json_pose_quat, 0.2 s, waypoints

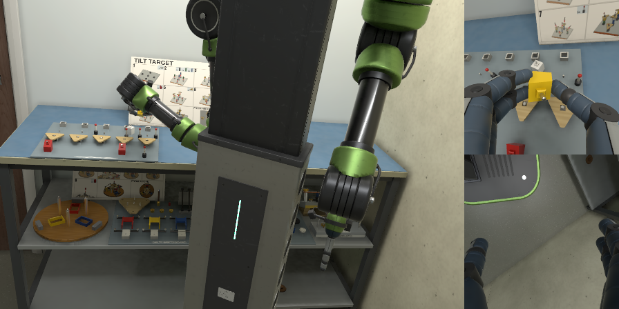R 128 -221 758, 21 0 -98, 98 0 21, 126, tips 0 -75 146, 12 74 147, -12 74 147. L 259 552 993, 59 58 -56, 55 -80 -25, 19, tips 0 17 145, 12 -19 147, -12 -18 147. Base. Camera -948 -214 1509, 86 28 -42, 36 -93 12
{"right": {"position": [0.128, -0.221, 0.758], "rotation": [0.073, 0.702, 0.704, 0.073], "gripper": 0.126, "thumb": [0.000, -0.075, 0.146], "index": [0.012, 0.074, 0.147], "middle": [-0.012, 0.074, 0.147]}, "left": {"position": [0.259, 0.552, 0.993], "rotation": [0.241, -0.860, -0.206, -0.400], "gripper": 0.019, "thumb": [0.000, 0.017, 0.145], "index": [0.012, -0.019, 0.147], "middle": [-0.012, -0.018, 0.147]}, "base": [0.000, 0.000, 0.000]}

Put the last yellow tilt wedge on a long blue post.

{"right": {"rotation": [0.073, 0.702, 0.705, 0.073]}, "left": {"position": [0.283, 0.540, 0.999], "rotation": [0.266, -0.867, -0.107, -0.408], "gripper": 0.004, "thumb": [0.000, 0.007, 0.141], "index": [0.012, -0.009, 0.143], "middle": [-0.012, -0.008, 0.143]}}
